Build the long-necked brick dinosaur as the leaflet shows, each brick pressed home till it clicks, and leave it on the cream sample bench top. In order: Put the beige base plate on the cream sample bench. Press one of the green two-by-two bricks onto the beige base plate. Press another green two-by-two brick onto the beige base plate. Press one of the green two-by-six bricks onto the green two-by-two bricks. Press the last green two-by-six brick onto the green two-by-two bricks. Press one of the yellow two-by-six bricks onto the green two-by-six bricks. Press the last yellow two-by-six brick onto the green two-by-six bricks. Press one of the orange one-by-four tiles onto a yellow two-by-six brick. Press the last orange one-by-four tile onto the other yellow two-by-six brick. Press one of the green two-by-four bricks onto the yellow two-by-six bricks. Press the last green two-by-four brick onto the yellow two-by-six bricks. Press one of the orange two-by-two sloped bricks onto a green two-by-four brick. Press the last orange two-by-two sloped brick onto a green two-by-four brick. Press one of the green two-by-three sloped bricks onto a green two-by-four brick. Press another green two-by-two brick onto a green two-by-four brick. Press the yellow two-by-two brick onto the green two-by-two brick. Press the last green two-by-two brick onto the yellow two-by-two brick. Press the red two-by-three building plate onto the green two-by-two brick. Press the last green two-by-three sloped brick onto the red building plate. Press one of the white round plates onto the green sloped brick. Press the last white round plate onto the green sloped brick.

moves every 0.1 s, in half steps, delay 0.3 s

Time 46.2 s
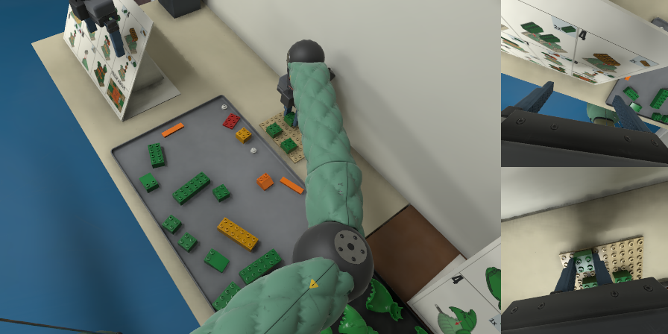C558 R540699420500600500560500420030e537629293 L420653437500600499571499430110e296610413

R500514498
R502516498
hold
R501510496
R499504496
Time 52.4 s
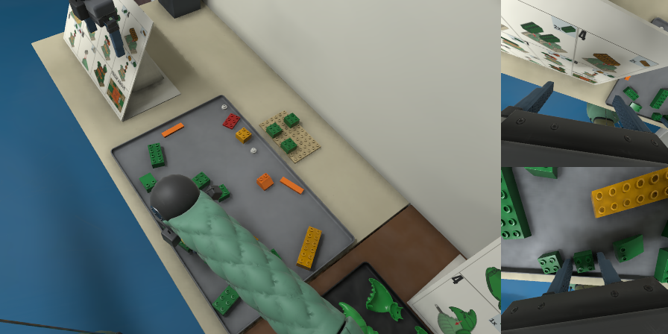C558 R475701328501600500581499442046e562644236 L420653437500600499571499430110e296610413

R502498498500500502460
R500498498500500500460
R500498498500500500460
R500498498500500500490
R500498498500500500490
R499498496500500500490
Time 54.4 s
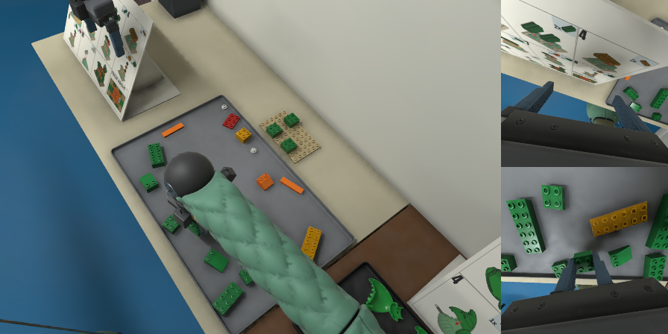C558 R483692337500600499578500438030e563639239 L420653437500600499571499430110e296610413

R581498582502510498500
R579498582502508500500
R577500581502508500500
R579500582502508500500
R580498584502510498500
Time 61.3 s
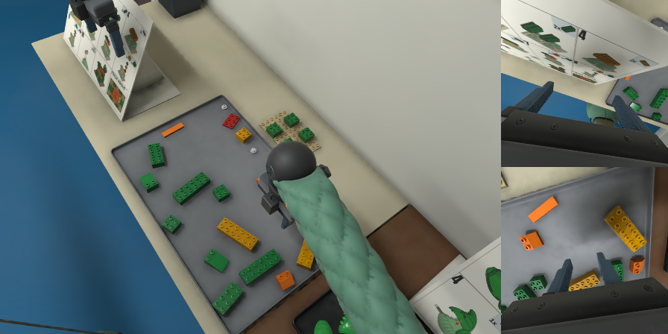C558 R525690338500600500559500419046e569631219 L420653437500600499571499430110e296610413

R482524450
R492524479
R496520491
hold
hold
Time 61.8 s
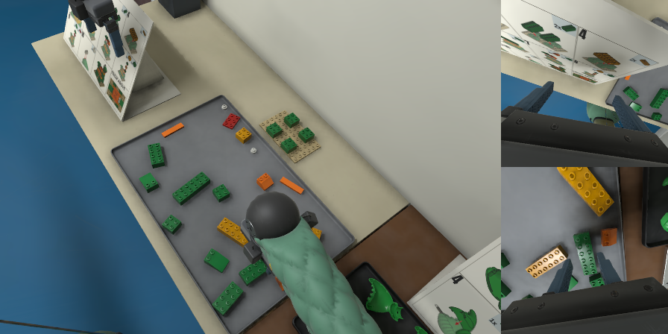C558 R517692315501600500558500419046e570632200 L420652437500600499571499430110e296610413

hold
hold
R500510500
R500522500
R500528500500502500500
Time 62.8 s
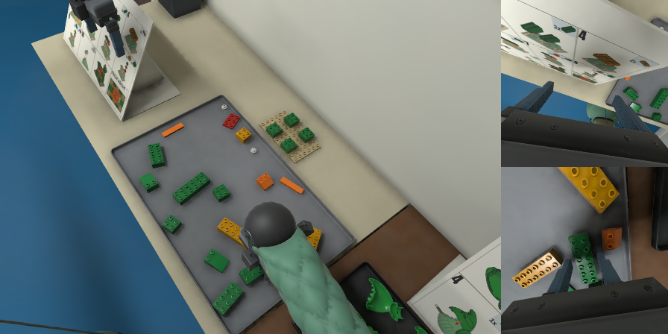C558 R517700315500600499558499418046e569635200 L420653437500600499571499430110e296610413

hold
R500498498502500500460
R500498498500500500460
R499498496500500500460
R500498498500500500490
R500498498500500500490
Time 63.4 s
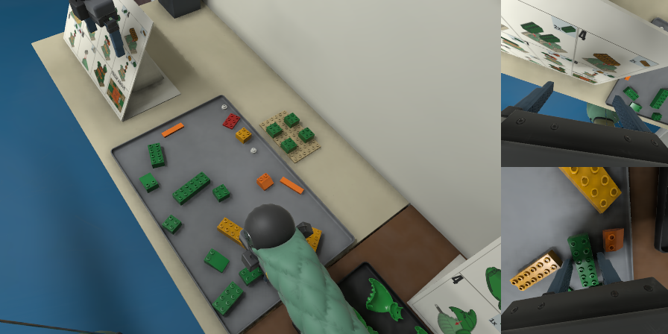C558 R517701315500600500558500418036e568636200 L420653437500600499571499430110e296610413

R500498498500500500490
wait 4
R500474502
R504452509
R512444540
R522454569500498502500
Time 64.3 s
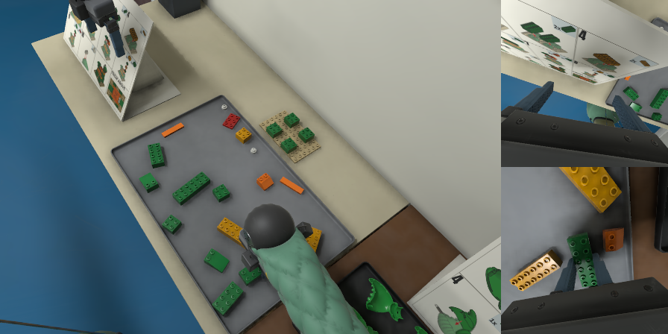C558 R517701315500600500558499418030e568636200 L420653437500600499571499430110e296610413

R529468594
R532484600
R530492604
R530492600502500498500
R530494600
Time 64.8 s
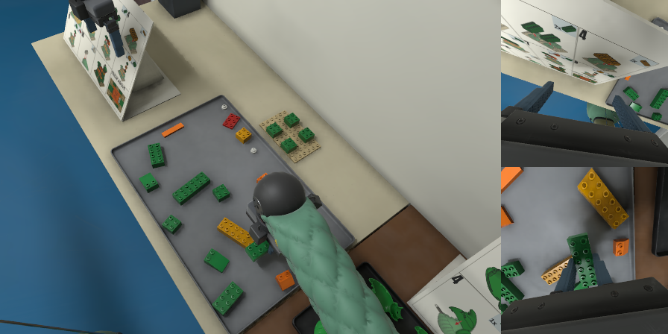C558 R521691331499600499558500419030e569633216 L420653437500600499571499430110e296610413

R530494600
R530494602502498500500
R530494604
R532494600
R534492601
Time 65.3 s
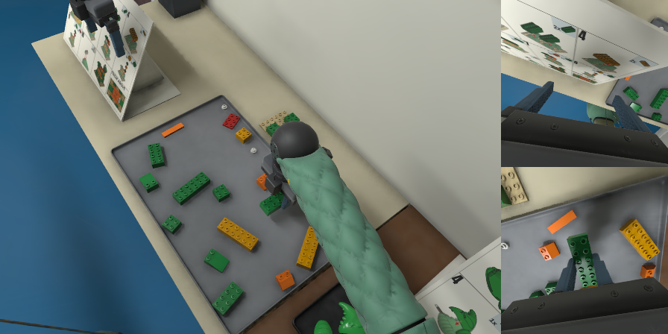C558 R529690354500600499558499419030e567632233 L420653437500600499571499430110e296610413

R534490603
R532492604502498498500
R532492604
R531496596
R524510571
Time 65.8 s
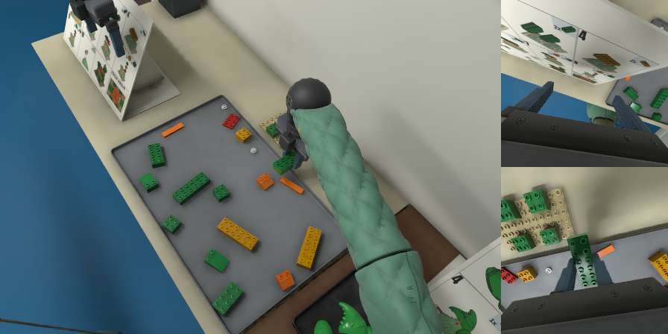C558 R537689381499600499559500419030e560630256 L420653437500600499571499430110e296610413

R514524538
R505524513
R502516500
hold
hold
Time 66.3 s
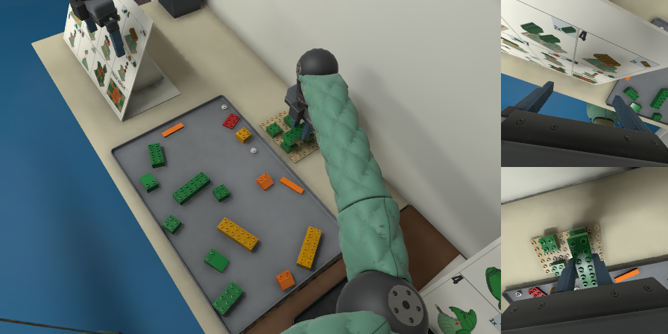C558 R543691402500600499560499420030e551628275 L420653437500600499571499430110e296610413

hold
R500498498
hold
hold
hold
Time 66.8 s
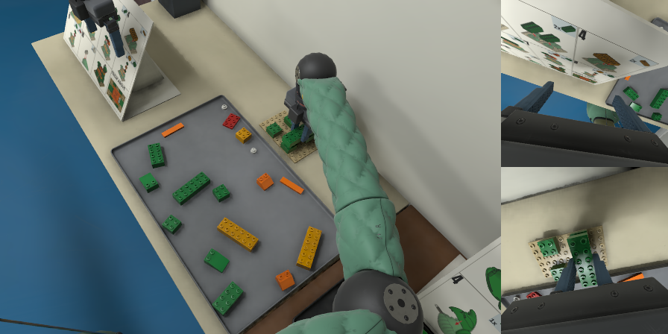C558 R543693403500600500560500420030e550629275 L420653437500600499571499430110e296610413

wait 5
R500500498
R500504498
R500506498500502500500
R500504498
R500504498
R499504496
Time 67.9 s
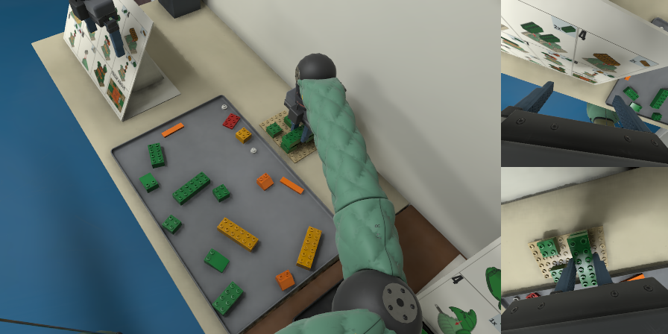C558 R543694403500600500560499420030e550630276 L420653437500600499571499430110e296610413

R499512496
R499520496
R499526496
R499528496
R499526496
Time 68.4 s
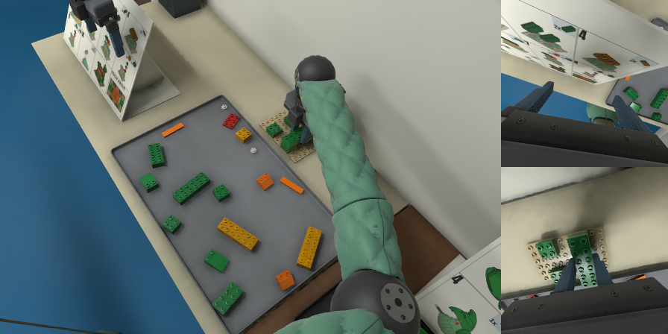C558 R543695403501600500559500419030e550630276 L420652437500600499571499430110e296610413

R499522496
R499512496
R499502496
R499500496
hold
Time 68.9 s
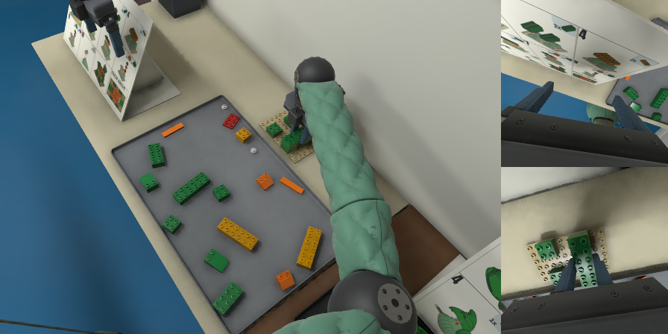C558 R543696403501600500559500419030e549631276 L420653437500600499571499430110e296610413

R497498494
hold
R497498496500500502516
R499498496
hold
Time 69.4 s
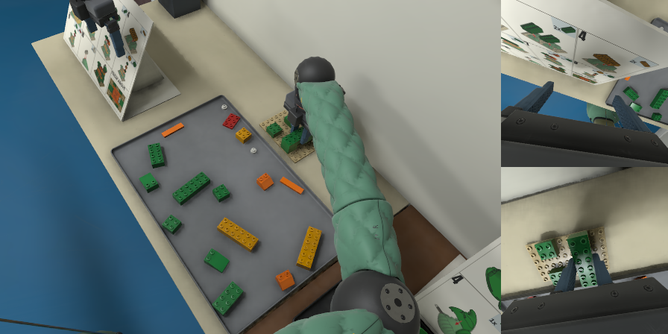C558 R543696403501600500559500419030e550630276 L420653437500600499571499430110e296610413

hold
hold
hold
hold
R500474498
R495452495
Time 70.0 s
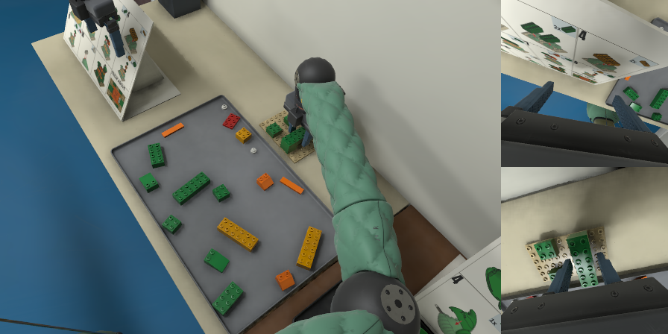C558 R543696403500600500559500419046e550631275 L420653437500600499571499430110e296610413

R472444481500498500500
R444456464500494500500
R421474452500494500500
R408492447500494500500e503522485
R405504443e501530484
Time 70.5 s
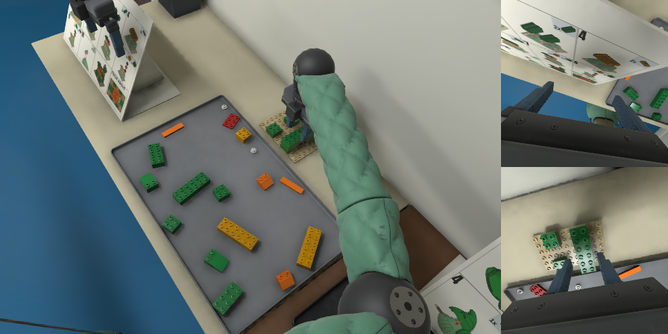C558 R539688401500600500560500420046e552628274 L420653437500600499571499430110e296610413

R403504441498494500500
R401504442498494500500
R401506442500494502500
R401506442500496502500
R401504442498494500500
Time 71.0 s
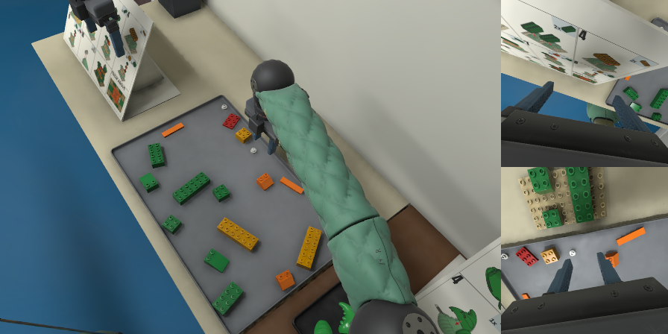C558 R516687388501600500564499423046e555630267 L420653437500600499571499430110e296610413

R403504441498494500500
R403506441500494502500
R405504443500494502500e487530505
R410506444
R435516458498496500500
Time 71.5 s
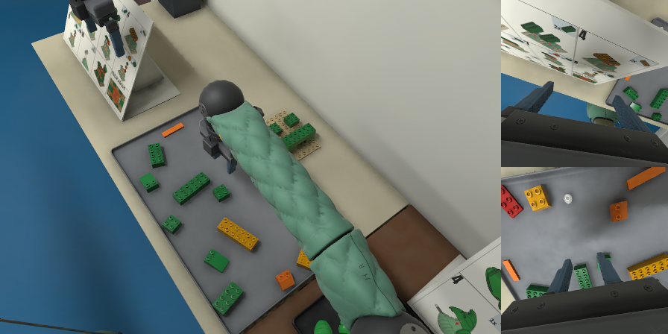C558 R492689373501600500568500426046e555634264 L420653437500600499571499430110e296610413

R460526473
R481524487
R493516493
R499506496
hold
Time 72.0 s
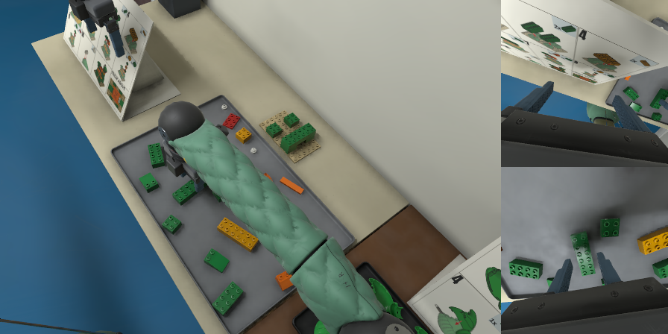C558 R474693363500600500570499429046e553640264 L420653437500600499571499430110e296610413

hold
R500510498502498500500
R500522498
R500526498
R500520498
R500512498
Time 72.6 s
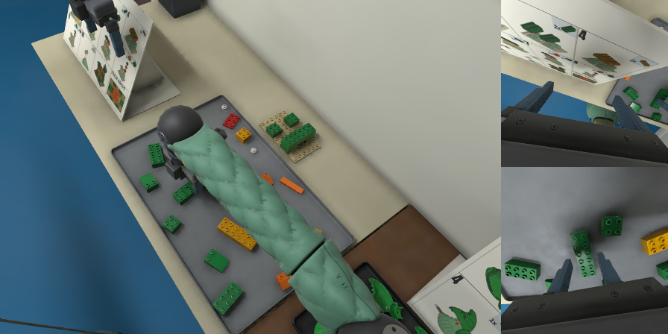C558 R474696363500600500571500429046e552643263 L420653437500600499571499430110e296610413

R500504498
R500500498500500500500
hold
hold
hold
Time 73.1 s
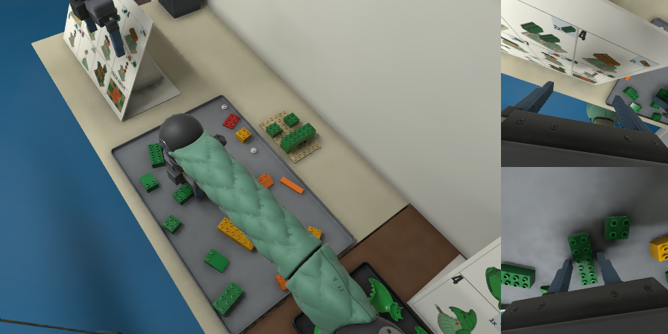C558 R474701363500600500571500429046e552644263 L420653437500600499571499430110e296610413

R500496498500500500460
R500496498500500500460
R500498498500500500460
R501498496500500500490
R499498496500500500490
R500498498500500500490
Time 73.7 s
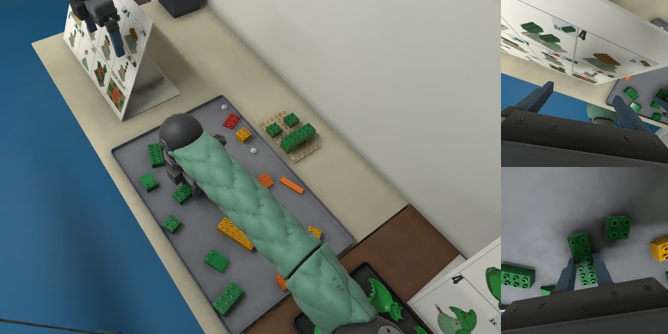C558 R474701363500600500571500429030e552644263 L420653437500600499571499430110e296610413

R500498498
hold
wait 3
R502474500500502500500
R509452506
R532442526500504500500
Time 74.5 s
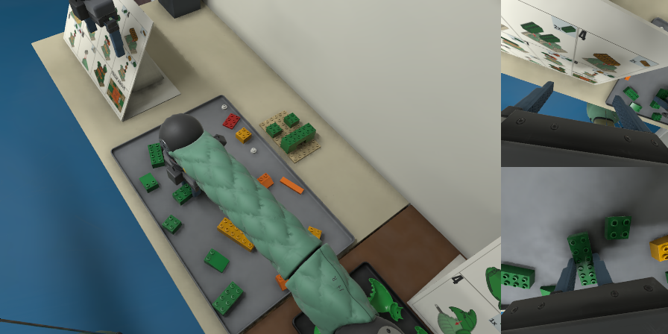C558 R474701363500600500571500429030e552644263 L420653437500600499571499430110e296610413

R554452547500504500500
R573468561500506500500
R580482566e492490522
R580492568502504500500e488494525
R579494570502504500500
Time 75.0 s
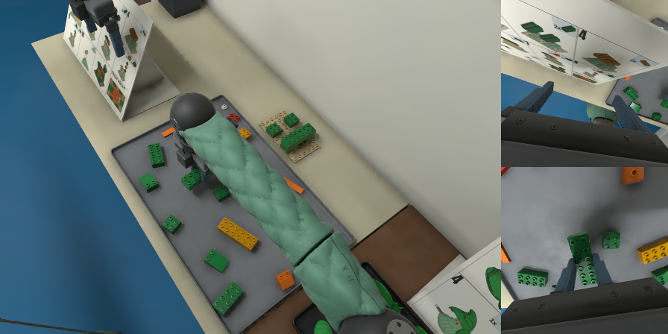C558 R482691370500600499569499427030e553638265 L420653437500600499571499430110e296610413

R579494570502506500500
R578494568502506500500
R583492569502506498500
R583490569502504498500
R581490570502504500500
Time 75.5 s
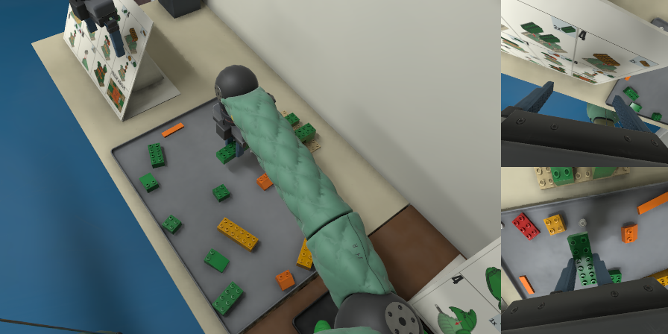C558 R502689388500600499565500424030e552634270 L420653437500600499571499430110e296610413

R578490568502504500500
R576492567502506498500
R576494567502506498500
R556508546
R534522526502502500500
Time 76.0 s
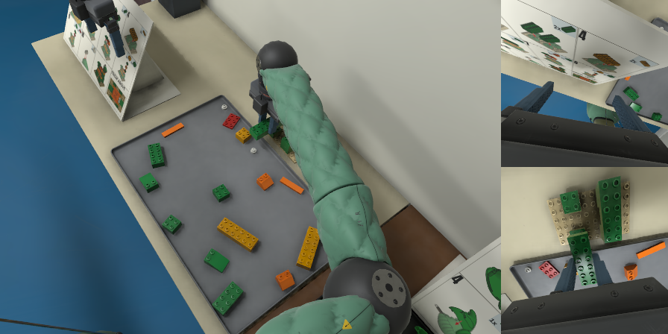C558 R525688408500600499561500421030e546628283 L420653437500600499571499430110e296610413

R514526509
R504518501
hold
hold
hold
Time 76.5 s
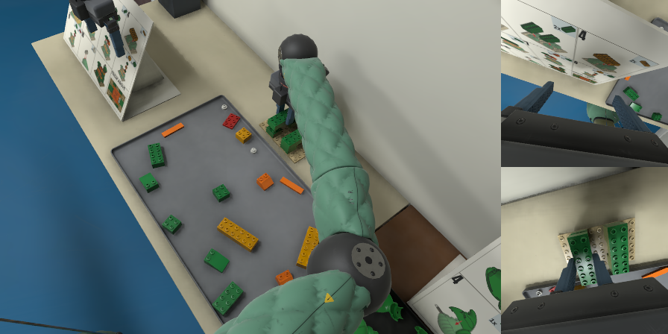C558 R533692416500600500560500420030e542628288 L420653437500600499571499430110e296610413

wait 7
R499500496
R499504496
R497506496
R498504498
R500502498
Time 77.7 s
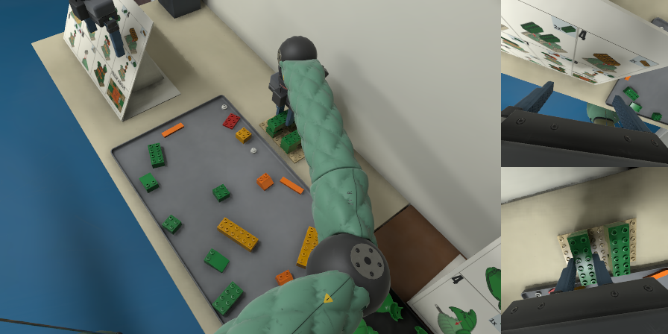C558 R533693416500600500560500420030e542628288 L420653437500600499571499430110e296610413

R499504496
R499512496
R499522496
R499526496
R499528496
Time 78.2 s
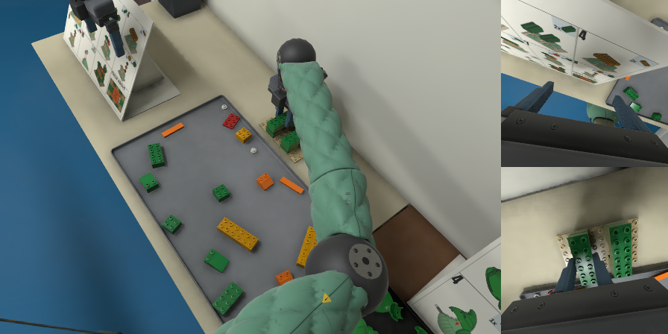C558 R533695416500600500560500420030e541629288 L420653437500600499571499430110e296610413

hold
R499522496
R499512496e485518509
R499502496
R499500496
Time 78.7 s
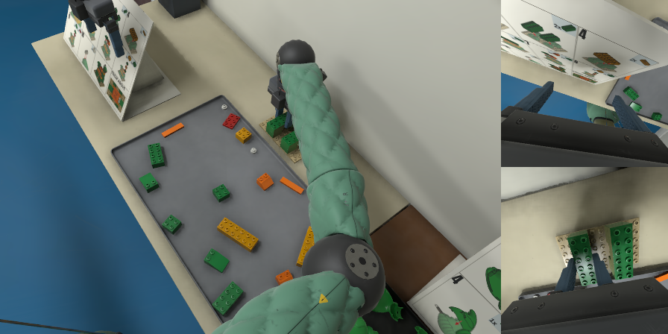C558 R533695416500600500560500420030e541629289 L420652437500600499571499430110e296610413

hold
hold
hold
R497500494500500500515
R499500494500500500513
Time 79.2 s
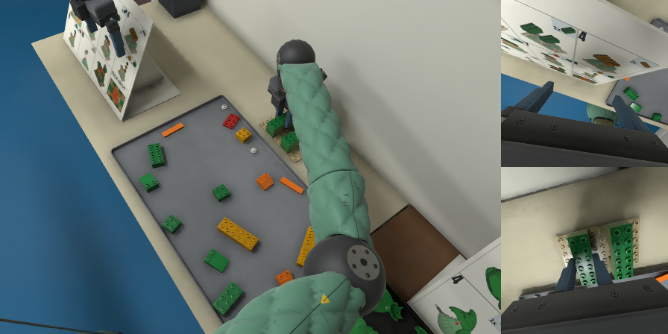C558 R533695416500600500560500420030e541630288 L420653437500600499571499430110e296610413

hold
hold
hold
hold
hold
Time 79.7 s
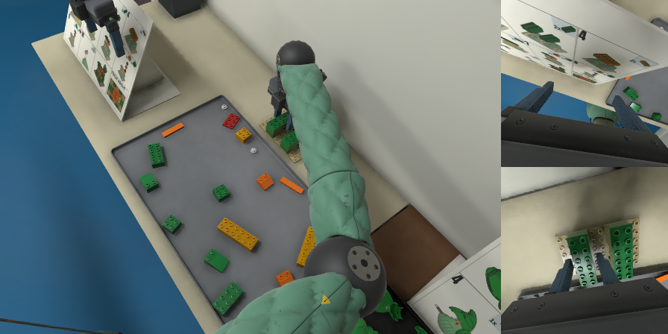C558 R533696416500600500560500420043e541630288 L420653437500600499571499430110e296610413

R500472498
R497450493
R488444468500496500500
R478458437500490500500
R471476414500488500500
R467494403500488500500
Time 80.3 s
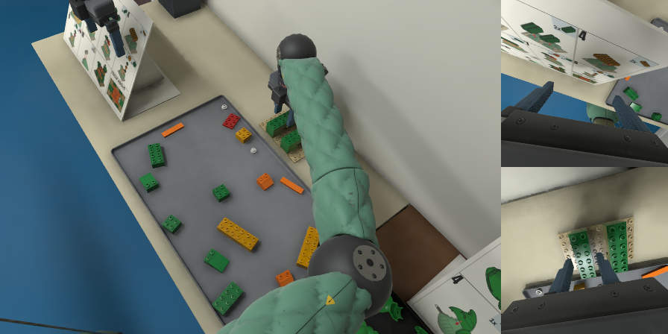C558 R533690415500600500560500420043e542628288 L420653437500600499571499430110e296610413

R464504397498488502500
R463506395498490502500
R464504397498490500500e528524433
R464504397498488500500
R464504399498488502500
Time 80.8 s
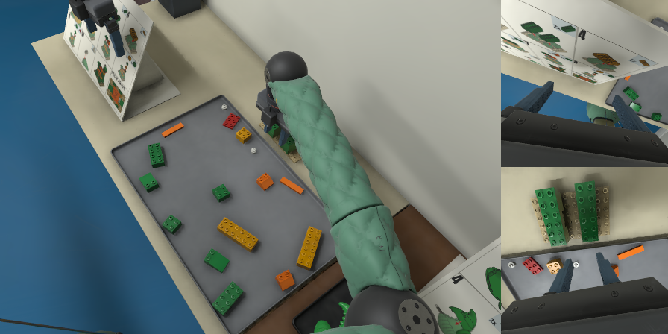C558 R525686393500600500568500427043e554628270 L420652437500600499571499430110e296610413

R464504397500488502500
R462504399500488500500
R462506399498490500500
R462506399498490500500
R464506399498488502500
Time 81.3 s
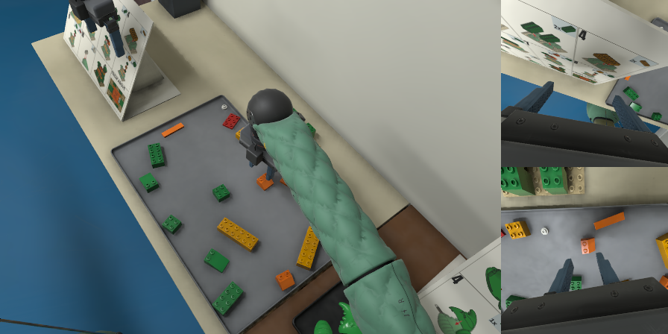C558 R516688367501600501575500434043e562631250 L420652437500600499571499430110e296610413

R463504395498488502500
R466506401500490500500
R473516424500492500500
R483526452498494500500
R492526479498496500500
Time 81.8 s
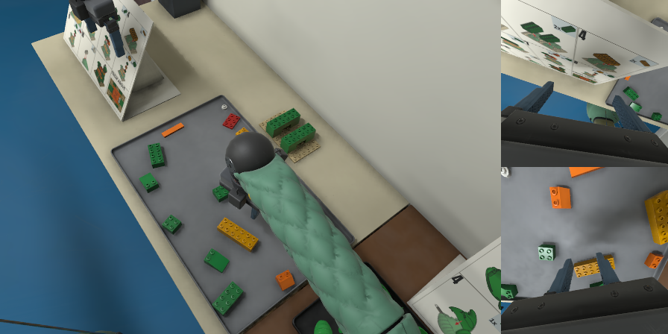C558 R506689342500600500581500441043e567633232 L420653437500600499571499430110e296610413

R498518492
R500508498
hold
hold
hold
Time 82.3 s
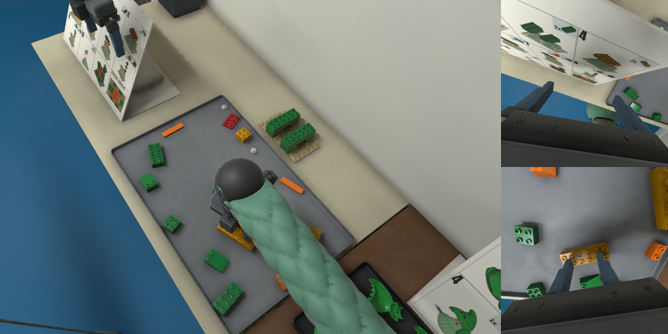C558 R503695334501600500583499444043e568635225 L420653437500600499571499430110e296610413

R499498496500500500540
R502498498500500500540
R502498498500500500540
R500496498500500500540
hold
hold
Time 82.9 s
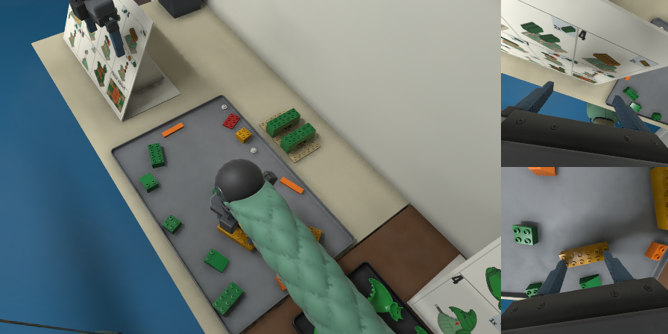C558 R503695334501600500583499444080e567635224 L420653437500600499571499430110e296610413

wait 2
R499510496
R499522496
R499526496
R500520498
R500514498
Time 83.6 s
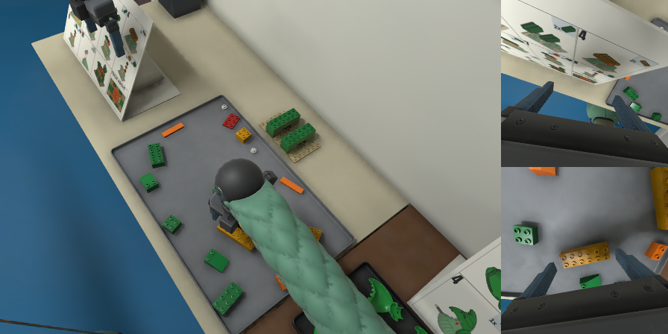C558 R503695334501600500583499444109e567635225 L420653437500600499571499430110e296610413

R500508498
hold
hold
hold
R502496498500500502460
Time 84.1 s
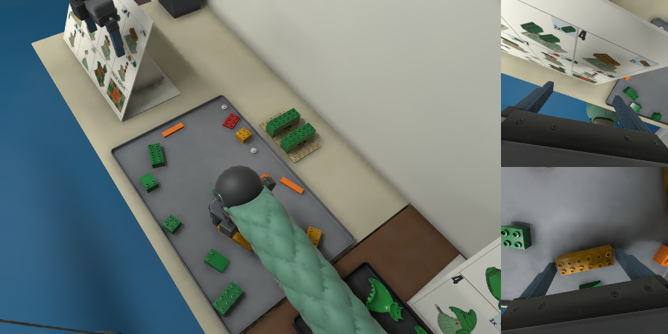C558 R503701333501600500583499444109e567638224 L420653437500600499571499430110e296610413

R502496498500500502460
R500498498500500500460
R500498498502500498460
R500498498502500500490
R500498498500500500490
R500498498500500500490
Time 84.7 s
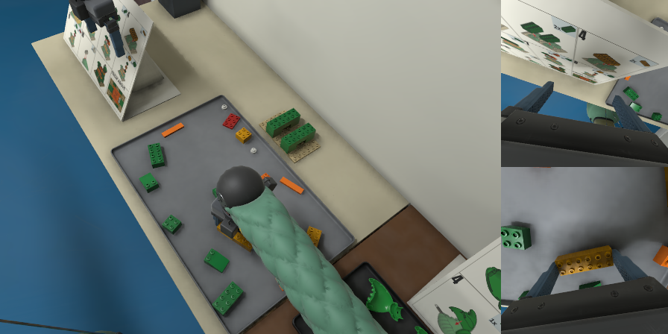C558 R503701333500600500583500444094e567638224 L420653437500600499571499430110e296610413

hold
hold
hold
hold
hold
